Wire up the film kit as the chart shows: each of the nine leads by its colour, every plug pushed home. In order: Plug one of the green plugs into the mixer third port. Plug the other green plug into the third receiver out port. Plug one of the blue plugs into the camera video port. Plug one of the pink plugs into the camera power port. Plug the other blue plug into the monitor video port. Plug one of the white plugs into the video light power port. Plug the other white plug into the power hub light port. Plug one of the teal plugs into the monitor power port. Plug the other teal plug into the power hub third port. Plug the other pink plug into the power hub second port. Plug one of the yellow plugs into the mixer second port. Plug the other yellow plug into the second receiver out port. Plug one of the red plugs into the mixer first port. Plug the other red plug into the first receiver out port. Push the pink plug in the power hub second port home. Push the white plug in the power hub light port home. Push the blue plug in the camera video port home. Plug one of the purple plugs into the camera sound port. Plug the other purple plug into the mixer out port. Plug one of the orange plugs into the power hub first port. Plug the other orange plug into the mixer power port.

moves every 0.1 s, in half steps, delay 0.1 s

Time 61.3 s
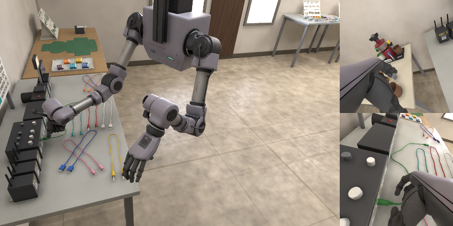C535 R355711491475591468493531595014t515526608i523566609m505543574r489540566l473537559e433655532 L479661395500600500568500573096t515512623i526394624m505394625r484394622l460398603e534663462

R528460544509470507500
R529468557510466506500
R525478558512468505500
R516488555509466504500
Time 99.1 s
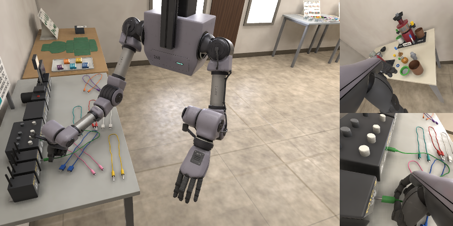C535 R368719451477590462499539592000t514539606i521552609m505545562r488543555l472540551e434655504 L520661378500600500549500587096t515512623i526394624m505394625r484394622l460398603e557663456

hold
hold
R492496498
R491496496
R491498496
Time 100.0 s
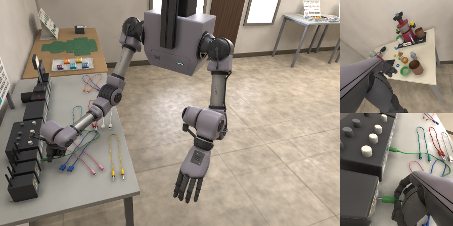C535 R367719451477590462499538592000t514539606i521552609m505545562r488543555l472540551e433654503 L520661378500600500549500587096t515512623i526394624m505394625r484394622l460398603e557663456

R486494496
R486494496
R485494495
hold
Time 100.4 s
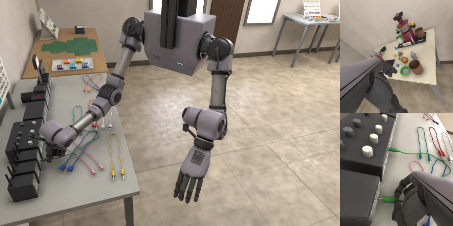C535 R367720451477590462499538592000t514539606i521552609m505545562r488543555l472540551e432654503 L520661378500600500549500587096t515512623i526394624m505394625r484394622l460398603e557663456

R483494494
R496496498
hold
R497498499
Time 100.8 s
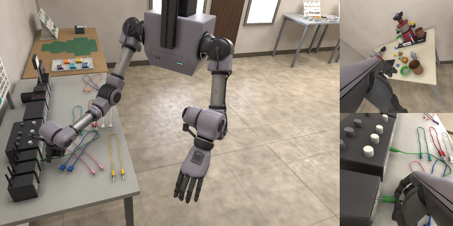C535 R367719451476589462499539592000t514539606i521552609m505545562r488543555l472540551e433654503 L520661378500600500549500587096t515512623i526394624m505394625r484394622l460398603e557663456

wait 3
R496496500
R495496499
R492494498
R489494497
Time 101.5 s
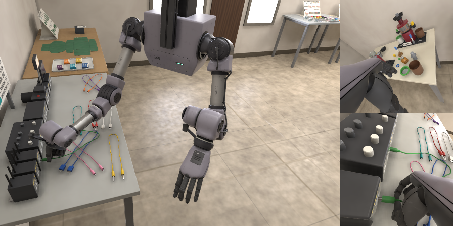C535 R367719451477590462499539592000t514539606i521552609m505545562r488543555l472540551e433654503 L520661378500600500549500587096t515512623i526394624m505394625r484394622l460398603e557663456

R488492495
hold
R485492495
R483492494
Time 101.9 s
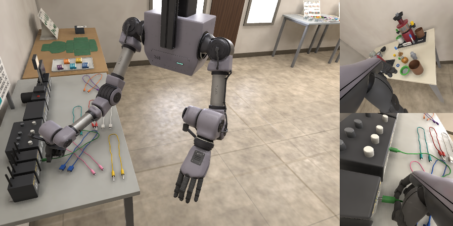C535 R367719450477590462499538592000t514539606i521552609m505545562r488543555l472540551e432653503 L520661378500600500549500587096t515512623i526394624m505394625r484394622l460398603e557663456

hold
R484492496
hold
hold
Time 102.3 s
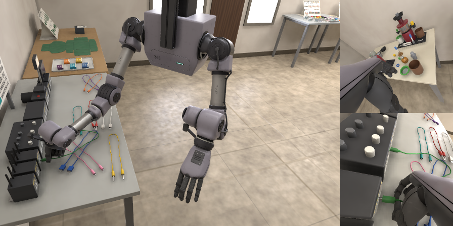C535 R366719450477590462499538592000t514539606i521552609m505545562r488543555l472540551e432653502 L520661378500600500549500587096t515512623i526394624m505394625r484394622l460398603e557663456

hold
R484490496
R483490494
R480492493
hold
R481490495
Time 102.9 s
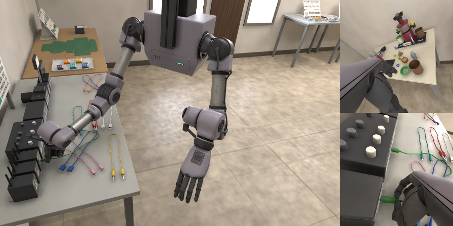C535 R365719450477590462499538592000t514539606i521552609m505545562r488543555l472540551e431653502 L520661378500600500549500587096t515512623i526394624m505394625r484394622l460398603e557663456

R483490494
R483490494
hold
hold
R484490496
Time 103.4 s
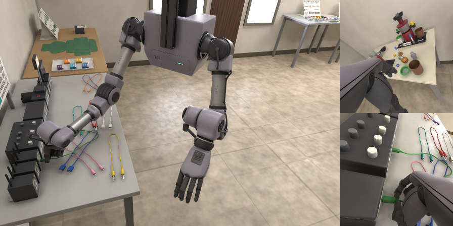C535 R365719450477590462499538592000t514539606i521552609m505545562r488543555l472540551e431652502 L521661378500600500549500587096t515512623i526394624m505394625r484394622l460398603e557663456

hold
R481490495
R478490494
R477490493
hold
R477488493
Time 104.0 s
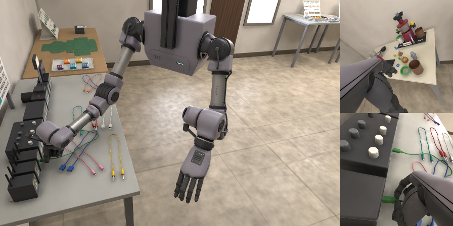C535 R364720450477590463499538592000t514539606i521552609m505545562r488543555l472540551e430651501 L521661378500600500549500587096t515512623i526394624m505394625r484394622l460398603e558663456

hold
hold
R485488495
R492488498
R498492501
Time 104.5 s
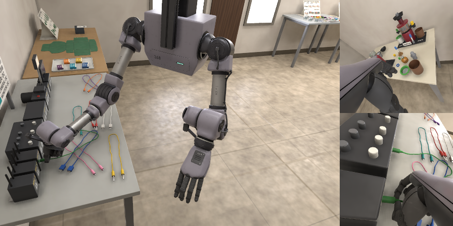C535 R364719450477590462499539592000t514539606i521552610m505545562r488543555l472540551e431652502 L520661378500600500549500587096t515512623i526394624m505394625r484394622l460398603e557664456

R504494502
hold
hold
hold
hold
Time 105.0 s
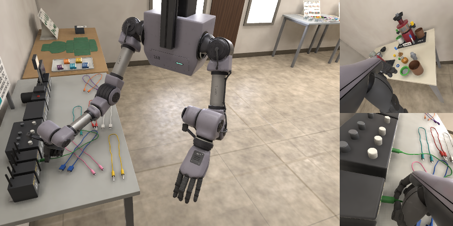C535 R365719450477589462498539592000t514539607i521552610m505545562r488543555l472540551e431653502 L520661378500600500549500587096t515512623i526394624m505394625r484394622l460398603e557663456

hold
R500500500
hold
hold
hold
R500500500
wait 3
Rt504516492i499482487
Rt503508496i500491492m500499503r500499503l500499502
Rt501495502i500505498m500499506r500498507l501497505
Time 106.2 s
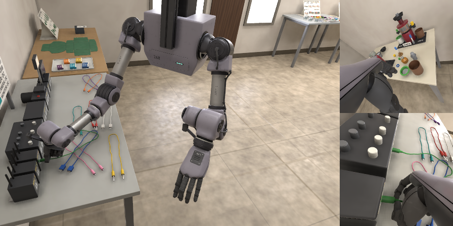C535 R365719450477590462499539592000t514539606i521552610m505545562r488543555l472540551e431653502 L520661378500600500549500587096t515512623i526394624m505394625r484394622l460398603e557663456

Rt501487503i502515500m500499510r500499507l500499506
Rt500486503i501515500m500501507r500499506l500500506
Ri501512501m500500506r500499505l500500504
Rt500497499i500504500r500499503
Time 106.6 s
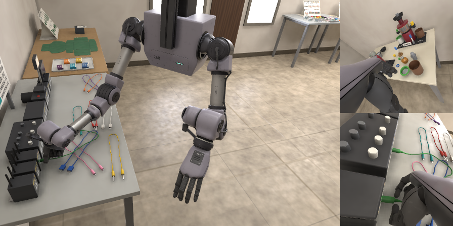C535 R365719450476589462498539592013t515527609i523566609m505544572r489541564l473539558e431653502 L520661378500600500549500587096t515512623i526394624m505394625r484394622l460398603e557663456

Ri500500501
Ri500499500
Ri500499500
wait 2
R502488503t500498500i500502500
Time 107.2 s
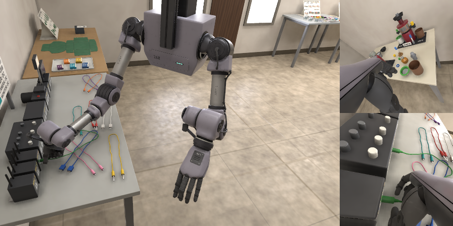C535 R365719450476589462498539592015t515526608i523567610m505544574r489540566l473538559e431653502 L520661378500600500549500587096t515512623i526394624m505394625r484394622l460398603e557663456

R506474506
R512464505500498500500
R518460503501494502500i500501500
R524470502504486502500
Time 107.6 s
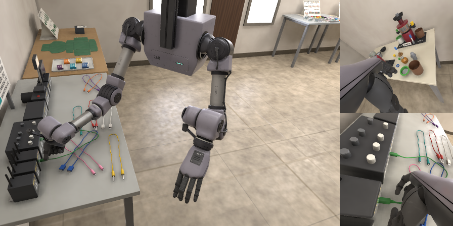C535 R367712451477589462496538592018t515524608i523569610m505544574r489540566l473538559e434656505 L520661378500600500549500587096t515512623i526394624m505394625r484394622l460398603e557663456

R527484498506478503500
R527490495508474505500
R524492493508476505500
R522494490510476506500
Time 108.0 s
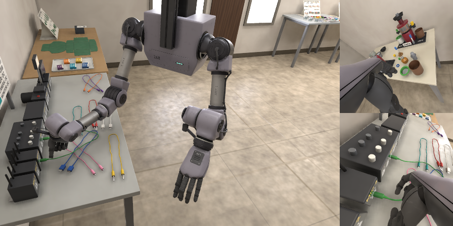C535 R373709450481591463479533592018t515524608i523570610m505544574r489540566l473538559e440659506 L520661378500600500549500587096t515512623i526394624m505394625r484394622l460398603e557663456

R519496489511476507500
R517498490510478506500
R515500494508482505500
R509502495506488506500
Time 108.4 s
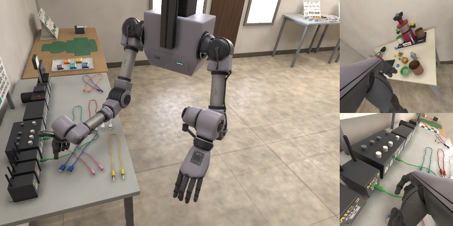C535 R377708448483593466463525589018t515524608i523570610m505544574r489540566l473538559e445659505 L520661378500600500549500587096t515512623i526394624m505394625r484394622l460398603e557663456

R507502496505492504500
hold
R500498500500498500500
R500500500
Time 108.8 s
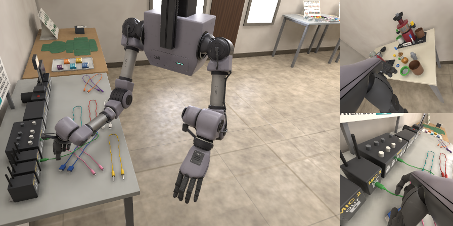C535 R378709448482593468459523588018t515524608i523570610m505544574r489540566l473538559e446659505 L520661378500600500549500587096t515512623i526394624m505394625r484394622l460398603e557663456

hold
hold
hold
R497500502
R490500506500502500500 B498501503
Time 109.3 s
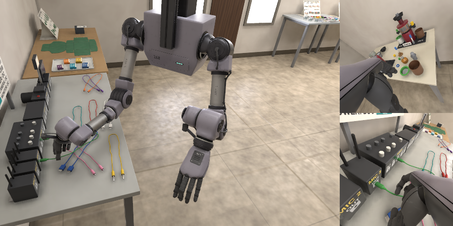C535 R378709448483593468459523588018t515524608i523570610m505544574r489540566l473538559e446659505 L520661378500600500549500587096t515512623i526394624m505394625r484394622l460398603e557663456

R484498512 B497503507
R478500518500504500500 B495505510
R472502519500506500500 B494507512
R463500524500506500500 B492508515
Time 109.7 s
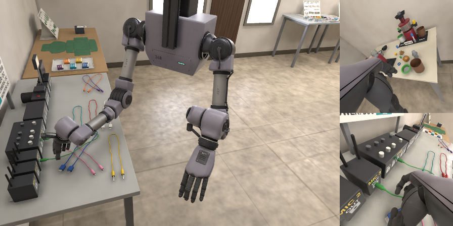C535 R377709448482593467459523588018t515524608i523570610m505544574r489540566l473538559e446660506 L525661379500600500547500588096t515512623i526394624m505394625r484394622l460398603e560663457

R456500528500506500500 B491509517
R451500531500508500500 B490509519
R449500532500508500500 B490510520
R446498534500508500500 B489511522
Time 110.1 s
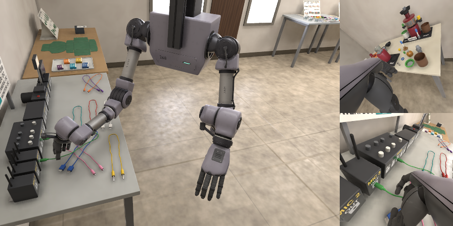C535 R377709449482593468459523588018t515524608i523570610m505544574r489540566l473538559e445659506 L541661382500600500541500591096t515512623i526394624m505394625r484394622l460398603e572663462

R449500535500510500500 B489511522
R447500536500510500500 B489510522
R446498534500508500500 B489510521
R449498532500508500500 B489510520
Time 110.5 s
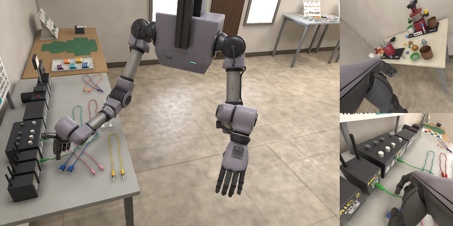C535 R377709449482593468459523588018t515524608i523570610m505544574r489540566l473538559e445658507 L557661386500600500535500594096t515512623i526394624m505394625r484394622l460398603e583663468

R458500527500508500500 B491509518
R461500525500506500500 B492508516
R464498521500504500500 B493507514
R472500519500504500500 B494506511
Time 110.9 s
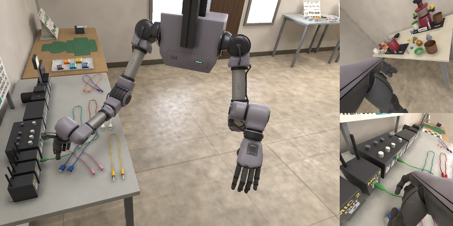C535 R377709449483593467459523588018t515524608i523570610m505544574r489540566l473538559e445657507 L569661390500600500531500595096t515512623i526394624m505394625r484394622l460398603e591663473

R482500513 B496504508
R490500506500502500500 B498502505
R494498501
hold
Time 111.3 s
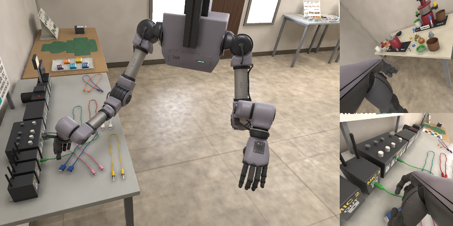C535 R378709449483593468459523588018t515524608i523570610m505544574r489540566l473538559e445657507 L573661391500600500529500596096t515512623i526394624m505394625r484394622l460398603e593663475

hold
hold
R504502500500496500500
R508504498501490502500
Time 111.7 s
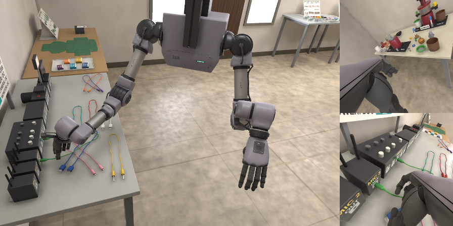C535 R378709448483593467458523588018t515524608i523570610m505544574r489540566l473538559e445657507 L573661391500600500529500596096t515512623i526394624m505394625r484394622l460398603e593663475

R511508496500484504500
R515512494500478504500
R519514496503474505500
R519514496503472505500
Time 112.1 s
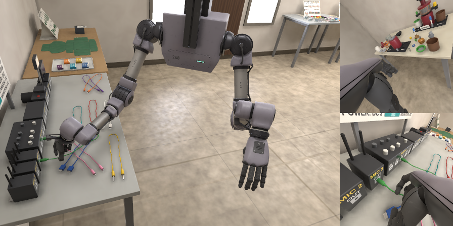C535 R381711447485593466444520580018t515524608i523570610m505544574r489540566l473538559e449660511 L573661391500600500529500596096t515512623i526394624m505394625r484394622l460398603e593663475

R519516496501470506500
R519516496502470508500
R521514497502472508500
R521516497504470507500
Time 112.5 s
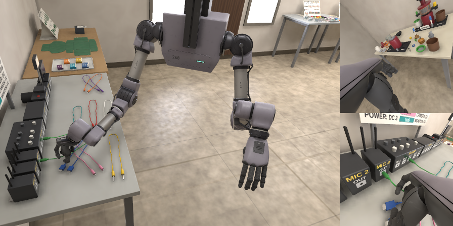C535 R385714446488593465427516567018t515524608i523570610m505544574r489540566l473538559e453664516 L573661391500600500529500596096t515512623i526394624m505394625r484394622l460398603e593663475

R520516495504470507500
R519516496504472507500
R519514496504474507500
R516510495502478508500
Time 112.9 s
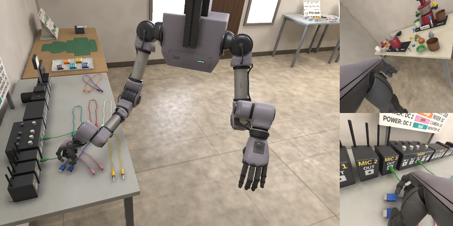C535 R389717446491594466414509550018t515524608i523570610m505544574r489540566l473538559e457666520 L573661391500600500529500596096t515512623i526394624m505394625r484394622l460398603e593663475

R511508496501484506500
R510506497502488503500
R504504500
hold
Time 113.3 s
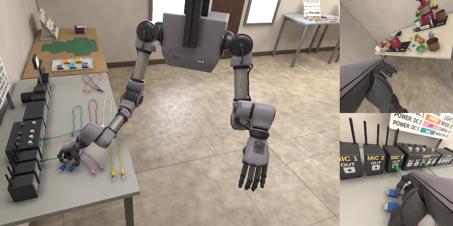C535 R391719445491594467409506542018t515524608i523570610m505544574r489540566l473538559e459668522 L573661391500600500529500596096t515512623i526394624m505394625r484394622l460398603e593663475

hold
hold
R501502497
R502504496
R504508495
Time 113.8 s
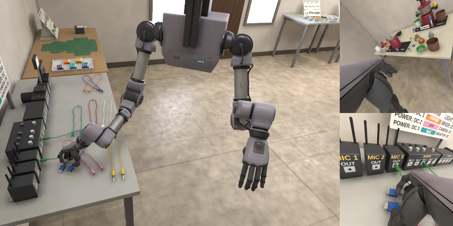C535 R392719445491594467409506542018t515524608i523570610m505544574r489540566l473538559e459667521 L573661391500600500529500596096t515512623i526394624m505394625r484394622l460398603e593663475

R504512495
R505514497
R503514498
R500514500500498500500
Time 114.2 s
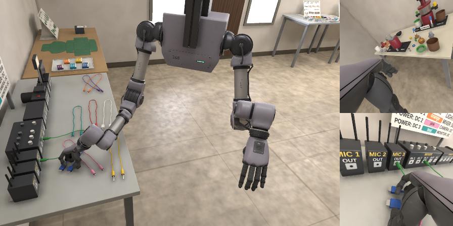C535 R393722444491594467409506542018t515524608i523570610m505544574r489540566l473538559e460667520 L573661391500600500529500596096t515512623i526394624m505394625r484394622l460398603e593663475

R500514500
R498514501
R498512501
R498508501
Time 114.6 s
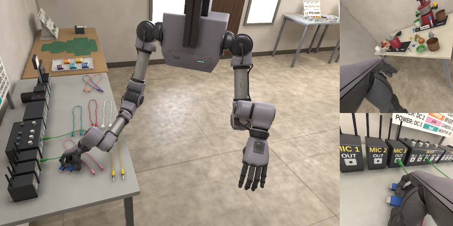C535 R392725444491594467409506541018t515524608i523569609m505544574r489540566l473538559e460667520 L573661391500600500529500596096t515512623i526394624m505394625r484394622l460398603e593663475

R500506500
hold
R503506501
hold
Ri500502501
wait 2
R507506500
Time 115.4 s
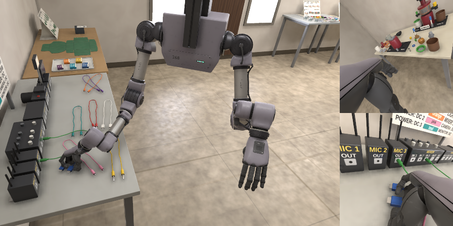C535 R392725444490594466409505541018t515524608i523569609m505544574r489540566l473538559e460667520 L573661391500600500529500596096t515512623i526394624m505394625r484394622l460398603e593663475

R512506500
R518506499i500501501
R520506498i500500501
R519506496
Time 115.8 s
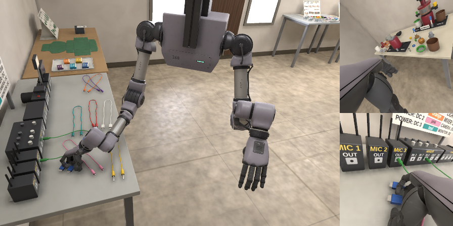C535 R394725444490594466409505541019t515524608i523571610m505544574r489540566l473538559e462668520 L573661391500600500529500596096t515512623i526394624m505394625r484394622l460398603e593664475

R517504497i500499501
R514502496
R511500496i500499499
R508500498
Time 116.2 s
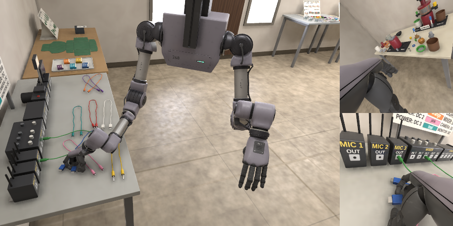C535 R398726443491594467409506541018t515523608i523570611m505544574r489540566l473538559e464668520 L573661391500600500529500596096t515512623i526394624m505394625r484394622l460398603e593663475

R503498498
R503494501
R503486501
R504482500
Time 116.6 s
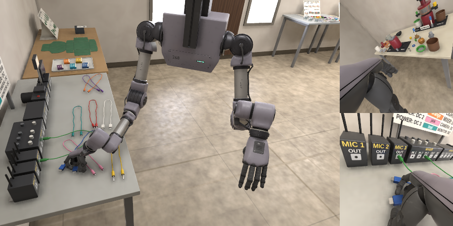C535 R399725443491594466409506541018t515523608i523569609m505544574r489540566l473538559e465668520 L573661391500600500529500596096t515512623i526394624m505394625r484394622l460398603e593663475

R502478499
R493480500
R483484503
R472490507
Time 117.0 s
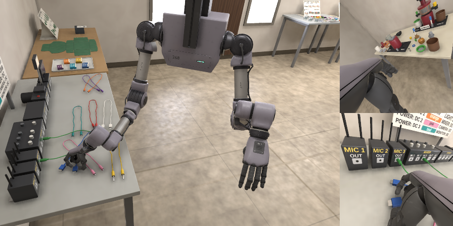C535 R398721443491594466409506541018t515523608i523569609m505544574r489540566l473538559e464668521 L573661391500600500529500596096t515512623i526394624m505394625r484394622l460398603e593663475

R464494510500502500500
R459496510
R463498508
R466500509
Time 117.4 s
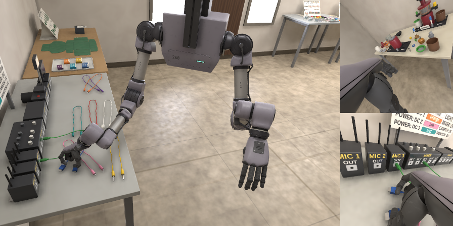C535 R391719445491594467409506542018t515523608i523569609m505544574r489540566l473538559e458667521 L573661391500600500529500596096t515512623i526394624m505394625r484394622l460398603e593663475

R467502508
R472502507
R476502507
R480502505
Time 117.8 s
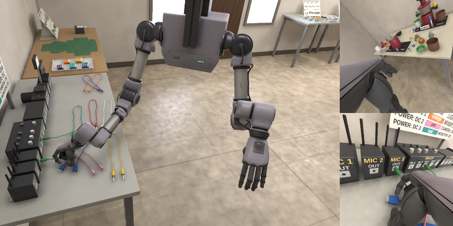C535 R384720446491594467409506542018t515523608i523569609m505544574r489540566l473538559e454666522 L573661391500600500529500596096t515512623i526394624m505394625r484394622l460398603e593663475

R486502504
R494502501
hold
hold
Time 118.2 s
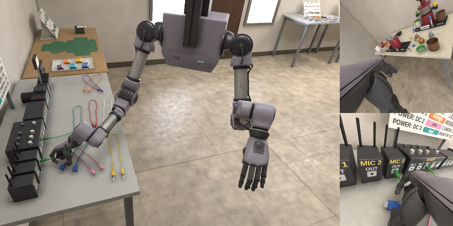C535 R381720447491594467409506542018t515523608i523569609m505544574r489540566l473538559e452666521 L573661391500600500529500596096t515512623i526394624m505394625r484394622l460398603e593663475

hold
R498502501
R498508501
R498510501
R500512500
